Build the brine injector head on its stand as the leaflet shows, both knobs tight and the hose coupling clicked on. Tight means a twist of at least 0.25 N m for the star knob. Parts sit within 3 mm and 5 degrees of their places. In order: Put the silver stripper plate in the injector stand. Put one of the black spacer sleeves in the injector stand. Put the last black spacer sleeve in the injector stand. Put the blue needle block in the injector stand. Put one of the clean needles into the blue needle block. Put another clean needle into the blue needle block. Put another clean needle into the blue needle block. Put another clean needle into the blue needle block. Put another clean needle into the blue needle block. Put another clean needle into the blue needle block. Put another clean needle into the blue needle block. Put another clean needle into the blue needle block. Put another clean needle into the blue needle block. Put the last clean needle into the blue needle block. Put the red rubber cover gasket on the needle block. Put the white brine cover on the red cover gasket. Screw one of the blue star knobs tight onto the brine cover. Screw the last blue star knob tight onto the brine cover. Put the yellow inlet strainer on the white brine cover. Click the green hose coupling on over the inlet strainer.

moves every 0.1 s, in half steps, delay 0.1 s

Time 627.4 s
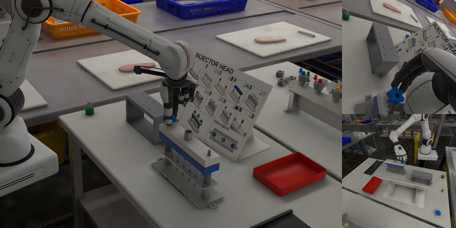C528 R506692611500600498515502599032t521536676i534589678m509590677r486558581l469559574e411592587

R499500498499536498500
R500500500499538498500
R500500500499536498500r499502499
R497500499499536498500
R497500499499536498500
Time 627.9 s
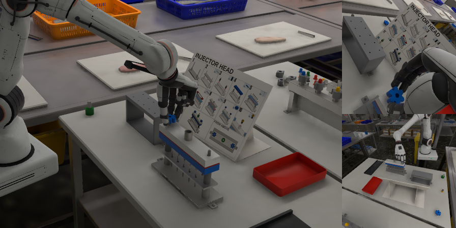C528 R506692611499600499548501588032t521536677i534589678m509590677r486560580l469560572e401589587

R497500499499536498500
R497500499499536498500
R497500499499536498500
R497500499499536498500
R497500497497536499500
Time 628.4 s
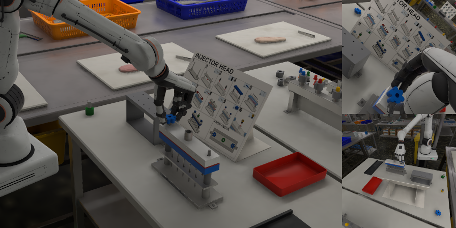C528 R506692611499600500575501566032t521537676i534589678m509590677r485561580l469560572e391586589

R497500497497536499500
R497500499497536499500
R497500499497536499500
R497500499498536501500
R497500499498534501500
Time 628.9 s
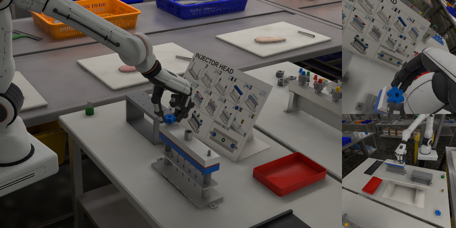C528 R506692611499600499594501535032t521537676i534590679m509591677r485561580l469560572e383585590

R497500497498534501500
R497500499497534499500
R497502499497534499500
R497500497498534501500
R497500497498536501500
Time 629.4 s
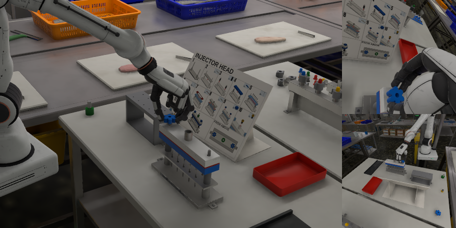C528 R506692611499600500600501503032t521537676i534590679m509591677r485561580l469560572e380585590

R497500499498536501500
R497500499498536501500
R497500499496536501500
R497500499496536501500
R497500497498536501500
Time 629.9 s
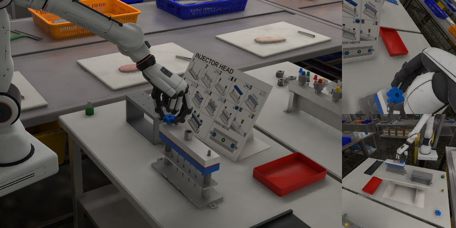C528 R506692611499600500595501469032t521537676i534590679m509591677r485561580l469560572e381585591

R497500497498536501500
R497502499499538503500
R497500499499538503500
R497500499499538503500
R497500499498536501500t501514497i499490497
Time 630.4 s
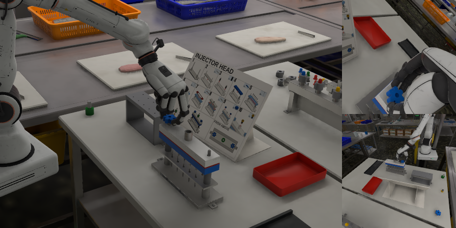C528 R505692611499600501578501438032t522537677i534590679m509591677r485561580l469560572e387586594

R497500499498536501500
R497500499499536503500
R497500499499536503500
R497500499499536503500
R497500499501536502500
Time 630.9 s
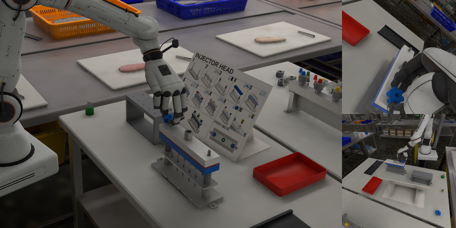C528 R505692611499600500552501414032t521537677i535589678m509591677r485561580l469560572e395588598

R497500499501536502500
R497500499500536500500
R497500499498536501500
R497500499499536503500
R497500499501536502500
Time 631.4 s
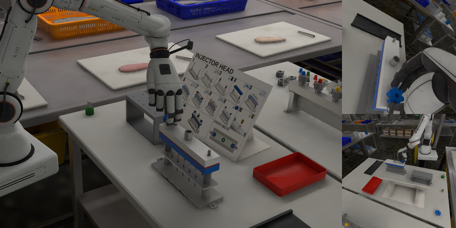C528 R506692611500600501519501402032t521537677i535589678m509590677r485561580l469560572e404591602

R497500499500536500500
R497500499500536500500
R497500499501536502500
R497500499501536502500
R497500499501536502500
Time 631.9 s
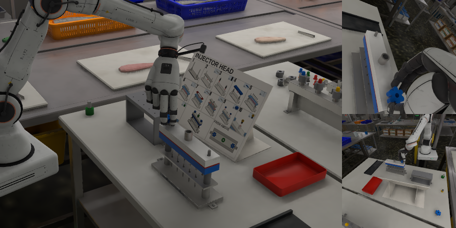C528 R506692611500600501484501401032t521537677i535589678m509591677r485561580l469560572e413595606

R497500497500536500500
R497500497500536500500
R497500497500536500500
R497500499501536502500
R497500499501536502500
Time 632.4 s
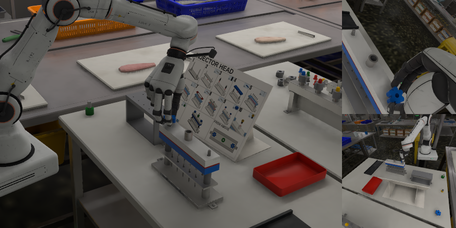C528 R506692611500600501451501413032t520537677i535589678m509590677r485561580l469560572e422600607

R497500499502536499500
R497500499502532499500
R497500499501524502500
R497500499501516502500t504515497i498490497m500495499
hold
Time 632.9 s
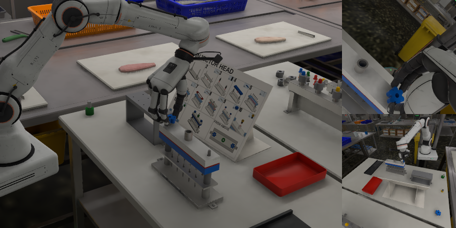C528 R506692611500600501428501430032t520537677i535589678m509590677r485561580l469560572e429605607

hold
Rt502509498i499494498m500497499
Rt500502500i500499500m500499500
Rt499499500i500501500m500501500
Rt499499500i500502500m500502500
Rt500498500i500502500m500503500
Rt500498500i500502500m500503500
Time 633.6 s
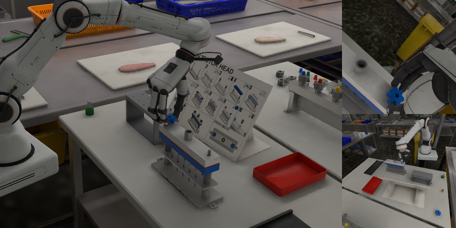C528 R506692611500600502427501431036t520534677i535591678m509592678r485561580l469560572e429606607

Rt500493500i500510500m500508500r500498503l501498503
Rt500490500i499514500m500512500r501496505l500498505
Rt501493500r500497509l501497508
Rt501498500m500506500r500499505
Rr500500504l500500504
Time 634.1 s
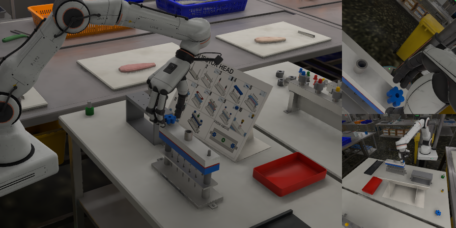C528 R506692611500600501428501431059t521525677i534605679m509605678r486557587l469557579e429606607

Rr500500503l500500502
Rt500501500r500499504l500500502
Rr500500503l501500502
Rr500500503l501500502
hold
Rl500499501
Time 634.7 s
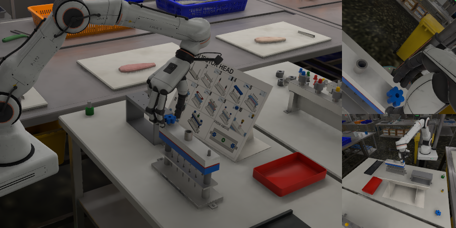C528 R506692611500600501428501431058t521527677i534606679m509606678r486557593l470556583e429606607

R497498499499498498500l500499501
R499498498499492498500
R500498500500484500500
R500498500500474500500
R498496501500466500500
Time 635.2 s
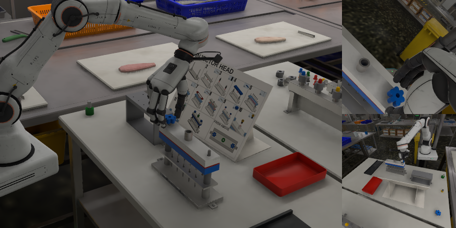C528 R506692611500600501434501425058t521527677i534606679m509606678r486557593l470555584e428605607

R497496499500462500500
R497498499500464500500
R498498501499464498500
R498496501499464498500
R497496499500464500500
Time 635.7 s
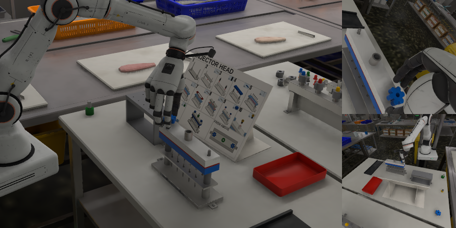C528 R506692611499600501464501407058t521527677i534606679m509606678r486557593l470555584e421600607

R497496499500464500500
R497498499499464498500
R497498499499464498500
R497498499499464498500
R498496501499464498500
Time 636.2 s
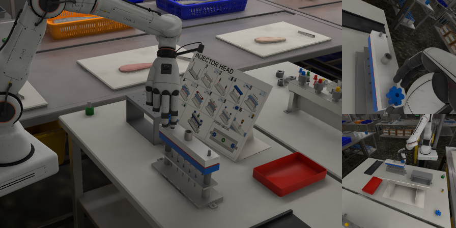C528 R505692611499600501499501400058t521527677i534606679m509606678r486557593l470555584e412595605

R498498501500464500500
R497498499500464500500
R499498498501464497500
R499498498501466497500
R497498499500464500500
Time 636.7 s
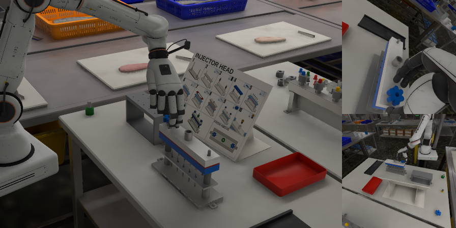C528 R505692611499600501533501406058t521527677i534606679m509606678r486557593l470555584e403590602

R498496501500464500500
R500496500501464497500
R499498498501464497500
R497498499499464498500
R497496499500464500500
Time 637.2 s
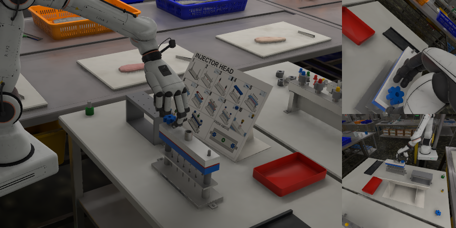C528 R505692611498600500564501423058t521527677i534606679m509606678r486557593l470555584e394587597

R499498498502466499500
R499498498501464497500
R500498500501464497500
R498498501502464499500
R497498499500464500500
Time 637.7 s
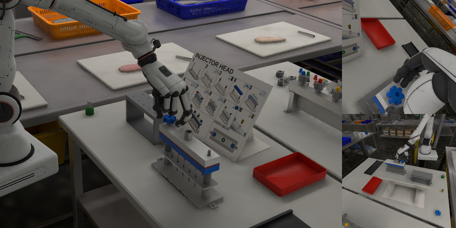C528 R505692611498600500587501450058t521527677i534606679m509606678r486557593l470555584e386586593

R499498498500464500500
R499498498502466499500
R500500500502464499500
R498500501502464499500
R500498500502464499500
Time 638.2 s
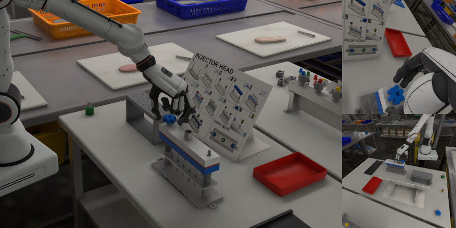C528 R505692611498600499599502483058t521527677i534606679m509606678r486557593l470555584e381585591

R499498498502466499500
R499498498502466499500
R499498498502466499500
R500498500502468499500
R498498501503468501500
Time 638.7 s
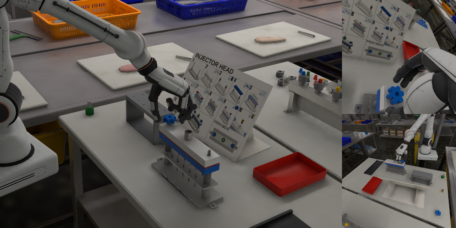C528 R505692610499600498599501517058t521527677i534606679m509606678r486557593l470555584e380585590

R498498501503464501500
R500498500503464501500
R501500502503464501500
R499500503503464501500
R498500501502462499500
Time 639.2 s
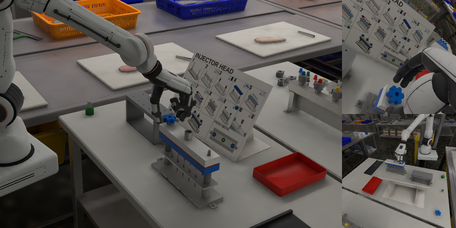C528 R505692610500600498587501549058t521527677i534606679m509606678r486557593l470555584e384585590

R498498501503464501500
R498498501503464501500
R498500501503464501500
R498500501501464502500
R498500501501464502500
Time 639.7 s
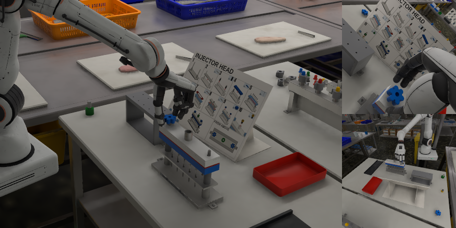C528 R505692610501600498565501576058t521527677i534606679m509606678r486557593l470555584e392587589

R498500501501464502500
R498500501501464502500
R497500499501464502500
R498500501501464504500
R498500501501464504500
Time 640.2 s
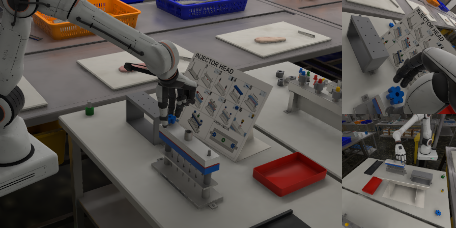C528 R506692610502600498534501594058t521527677i534606679m509606678r486557593l470555584e402589587

R498500501501464502500
R498500501501464502500
R498500501499464503500
R498500501499464503500
R498498501501464502500
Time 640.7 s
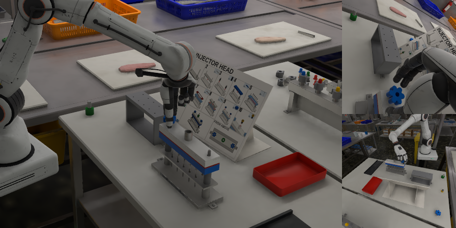C528 R506692610502600499500501600058t521527677i534606679m509606678r486557593l470555584e412593586

R498498501501466502500
R498500501499474503500
R496500501499482503500
R496498500
hold
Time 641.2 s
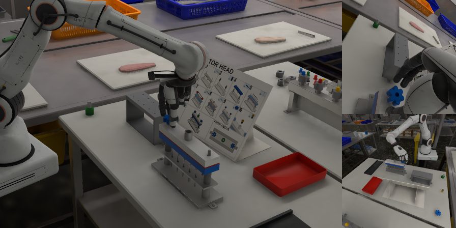C528 R506692611501600500475501597058t521527677i534606679m509606678r486557593l470555584e420597587

hold
hold
R498498501500502500500
R497498503t500503500i500496500m500497500
R497498503500502500500t500506500i500493500m500495500
Rm500495500
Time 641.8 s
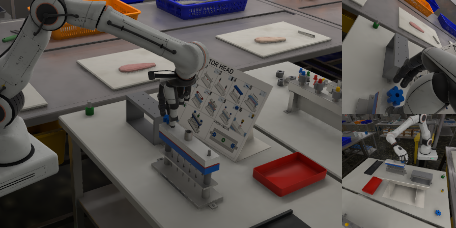C528 R506692611501600499476501597055t521528677i534604679m509604678r486557593l470555584e420597587

Rt500505500i500493500m500495500
Rt500504500i500493500m500495500
R497498499t500504500i500493500m500495500
Rt500505500i500493500m500495500
Rt500500499i500493500m500495500
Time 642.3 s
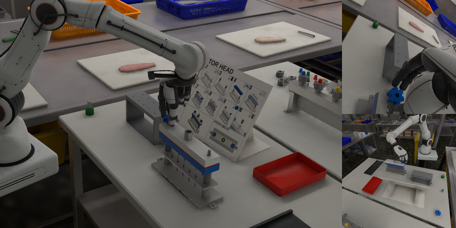C528 R506692611501600499476501597038t521535677i534593679m509596678r486557593l470555584e420597587

Rt500499500i500498500m500495500
Ri500499499m500495500
Rm500495500
Rt500504499i499494499m500499499
Rt501510498i499492498m500497498r500501497l500500498
Rt501516497i499490498m500494497r500500496l501501496
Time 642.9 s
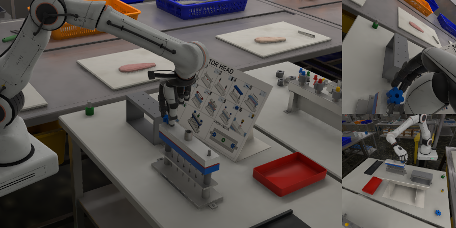C528 R506692611501600499476501597035t521535677i534590679m509591678r486557593l470555584e420597587

Rt501516496i499490497m500493497r500500496
Rr500500496l501501496
R497498499499506498500i498489497r500500496l501501497
R500498500499514498500t502515497m499493498r500501496l501501497
R500498500500524500500r500501496l500501497
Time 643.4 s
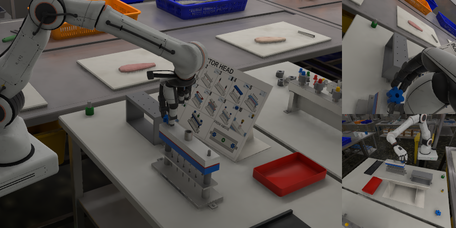C528 R506692611501600499480501598032t521536676i534589678m509590677r486557587l470557578e419597587

R500500500500534500500
R499500498499536498500r500501496l500501497
R499500498499536498500
R499500498499536498500r499501497l500501497
R499500498499536498500
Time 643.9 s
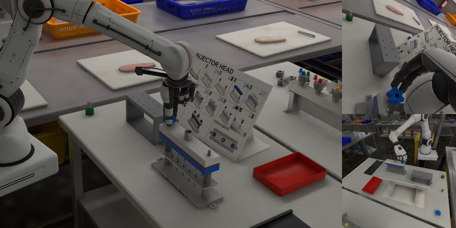C528 R506692611500600499511501599032t521536676i534589678m508590678r486559582l470559574e412593586

R499500498499536498500m500494498r499502498
R499500498499536498500
R499500496499536498500
R499502496499536498500
R497502499499536498500
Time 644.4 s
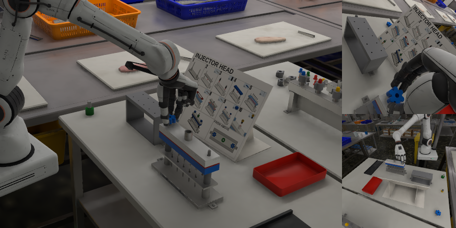C528 R506692611499600499545501590032t521536676i534589679m509590678r485560580l469559573e402589587

R497500499499536498500
R497500499499536498500
R499500498499538498500
R497500499497538499500
R497500499497536499500
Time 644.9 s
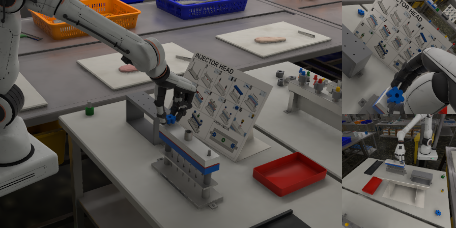C528 R506692611499600500573501568032t521536676i534589679m509590678r485560580l469559573e393587589

R497500497497536499500
R497500499499536498500
R497500499499536498500
R497500497498536501500
R497500497498534501500
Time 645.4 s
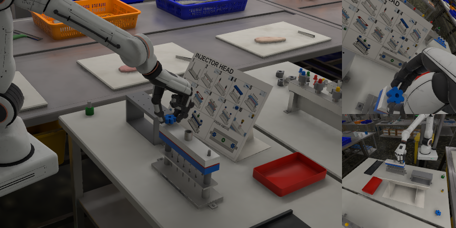C528 R506692611499600500592501539032t521536676i534589679m509590678r485560580l469559573e384585590

R497500497498534501500
R495500498498534501500
R495500498497534499500
R495500498498534501500
R495500498496536501500
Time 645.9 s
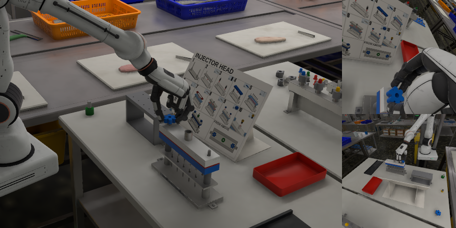C528 R506692611500600500600500507032t521537676i534589679m509590678r485560580l469559573e380585590

R497500497496536501500
R497500499498536501500
R497500497498538501500
R497500497498538501500
R497500497498536501500
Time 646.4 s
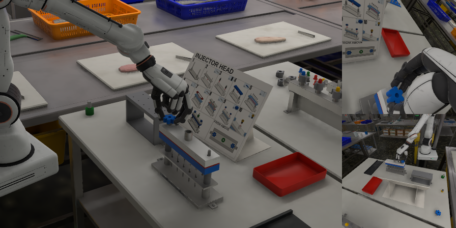C528 R506692611500600501596501472032t521537676i534589679m509590678r485560580l469559573e381585591

R497500497499536503500
R497500497499536503500
R496500500498536501500t501514497i498488496m500494498r500501499
R496500500498536501500
R497500499499536503500
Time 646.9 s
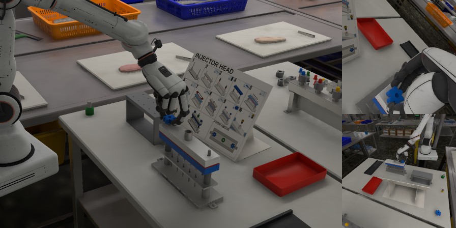C528 R505692611500600501580500441032t521537676i535589679m509590678r486561580l469559572e386586593

R497500499499536503500
R497500499499536503500
R497500499499536503500
R497500499501536502500
R497500499500536500500
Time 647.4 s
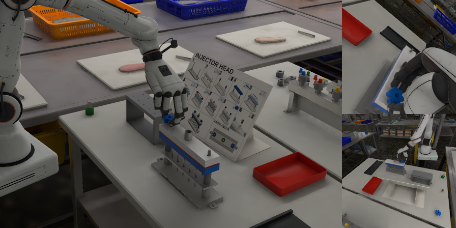C528 R506692611499600501555501417032t521536677i535589678m509590678r486561579l469559572e394587598

R496500500498536501500
R496500500499536503500
R497500499501536502500
R497500499500536500500
R496500500500536500500
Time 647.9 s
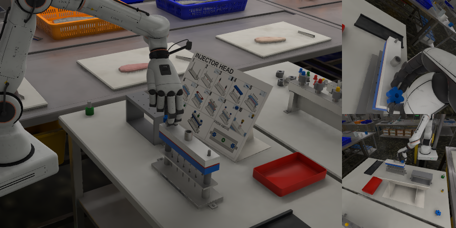C528 R506692611499600501523501403032t521536677i535589678m509590678r486561579l469559572e403590602

R496500500501534502500
R497500499501534502500
R497500499501536502500
R497500499500536500500
R498500501500536500500
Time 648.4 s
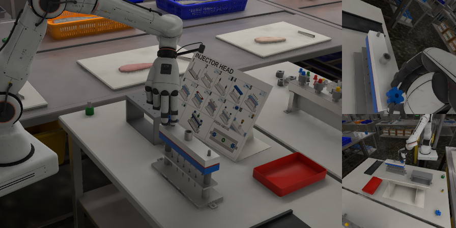C528 R506692611500600501488501401032t521536677i535588678m509590678r486561579l469559572e412595605

R498500501501536502500
R498500501501536502500
R497500499500536500500
R497500499500536500500t503515497i497488497m500495498
R499500498500536500500
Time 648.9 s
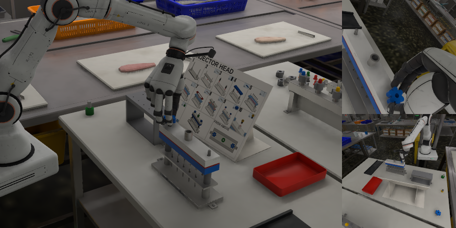C528 R506692611500600501455501411032t520536677i535588678m509590678r486561579l469559572e421600607

R499500498501536502500
R499500498503536501500
R499500498502528499500
R498500501500518500500
R500500500500510500500
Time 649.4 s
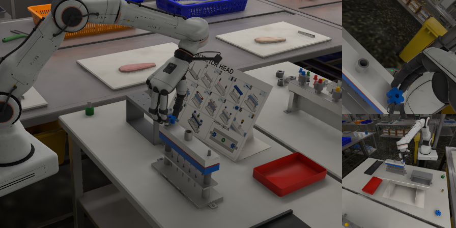C528 R506692611500600501430501429032t520536677i534589679m509590678r486561579l469559572e428605607

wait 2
Rt503509498i499493498m500497499
Rt500502500i500499500m500499500
Rt500499500i500501500m500501500
Rt500498500i500501500m500502500
Rt500498500i500502500m500502500
Rt500497500i500502500m500502500
R497498499t501494500i499510499m500509500r500498503l501498503
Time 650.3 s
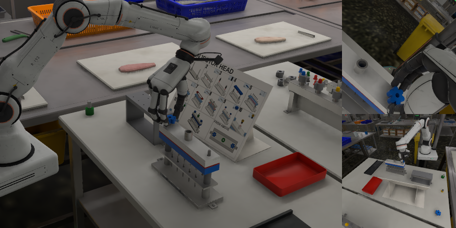C528 R506692611500600501428501431037t520534677i534591679m509593678r486561579l469559572e429606607

Rt501490500i499516499m500513500r500499505l500499505
Rt501493500i499513499r500496507l501496506
Rt501498500i500506500r500498508l501498507
Rr500500505l501499506
Rr500501505
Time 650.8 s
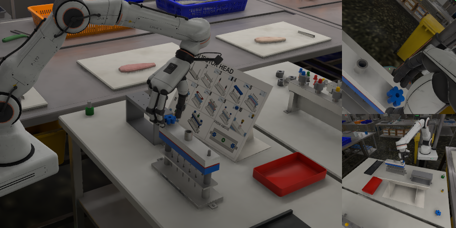C528 R506692611500600501428501431060t521525677i533607678m509606678r486557587l470555579e429606607

Rr500500503l500500503
Rr500500503
Rr500499502
hold
hold
R497498499500494500500
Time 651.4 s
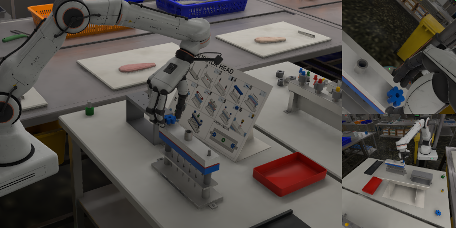C528 R506692611500600501428501431059t521527677i534606678m509606678r486557594l470555584e429606607

R499498498500486500500
R500498500500476500500
R498498501500468500500
R498496501500464500500
R497496499499464498500
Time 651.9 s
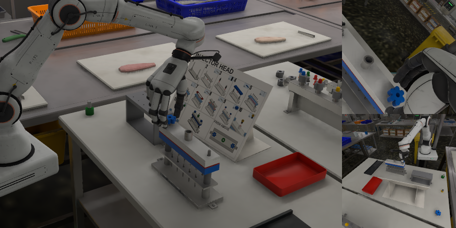C528 R506692611499600501444501417059t521527677i534606678m509606678r486557594l470555584e426603607

R497496499499464498500
R497496499500464500500
R497496499500464500500
R497498499499464498500
R498498501499464498500
